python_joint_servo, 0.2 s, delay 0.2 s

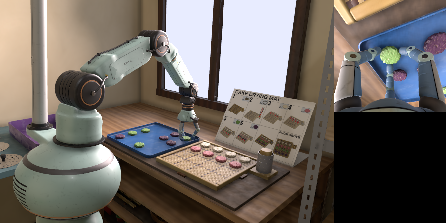R joints -8 57 74 0 44 -122, 600 83 832, 0 1 -100, -65 76 1, 46, tips 0 -31 147, 27 16 147, -27 15 147. Torso joints 315. Base. Camera -440 -858 1349, 67 70 -26, 73 -69 2
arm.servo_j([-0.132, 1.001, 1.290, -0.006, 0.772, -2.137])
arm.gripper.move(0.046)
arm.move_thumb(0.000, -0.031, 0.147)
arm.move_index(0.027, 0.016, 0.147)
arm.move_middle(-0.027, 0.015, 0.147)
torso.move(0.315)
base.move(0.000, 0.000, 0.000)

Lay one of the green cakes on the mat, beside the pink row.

arm.servo_j([-0.133, 0.950, 1.305, -0.006, 0.809, -2.137])
arm.gripper.move(0.031)
arm.move_thumb(0.000, -0.023, 0.144)
arm.move_index(0.015, 0.008, 0.143)
arm.move_middle(-0.016, 0.009, 0.143)
